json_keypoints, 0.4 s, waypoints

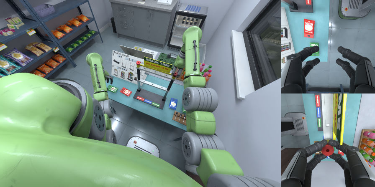R 618 -13 417, -1 0 -100, 100 0 -1, 2, tips 19 -9 145, 18 9 145, -18 7 145, -18 -10 145. L 405 463 288, 0 0 -100, -100 0 0, 45, tips 18 31 146, 18 -30 146, -18 -30 146, -18 30 146. Base. Camera 97 29 916, 47 21 -86, 40 -92 0
{"right": {"points": [618.7, -12.7, 536.6, 606.8, -12.7, 416.7, 628.3, -12.8, 416.5], "thumb": [19.1, -8.8, 145.4], "index": [18.4, 8.8, 145.3], "middle": [-18.4, 7.3, 145.2], "ring": [-18.4, -9.7, 144.7]}, "left": {"points": [404.7, 463.3, 407.5, 372.0, 463.2, 287.5, 437.5, 463.4, 287.5], "thumb": [18.5, 31.1, 146.0], "index": [18.4, -30.4, 146.2], "middle": [-18.4, -30.2, 146.4], "ring": [-18.4, 30.0, 146.2]}, "base": [0.0, 0.0, 0.000]}

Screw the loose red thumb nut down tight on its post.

{"right": {"points": [618.0, -13.2, 537.8, 608.8, -8.2, 417.9, 626.5, -17.5, 417.8], "thumb": [18.4, -0.6, 141.6], "index": [18.4, -2.9, 140.3], "middle": [-18.4, -4.0, 139.7], "ring": [-18.4, 0.6, 140.0]}, "left": {"points": [404.7, 463.4, 407.9, 372.2, 463.3, 287.8, 437.3, 463.5, 287.9], "thumb": [18.4, 30.9, 146.0], "index": [18.4, -30.1, 146.2], "middle": [-18.4, -30.3, 146.3], "ring": [-18.4, 29.4, 146.0]}, "base": [0.1, 0.0, 0.000]}
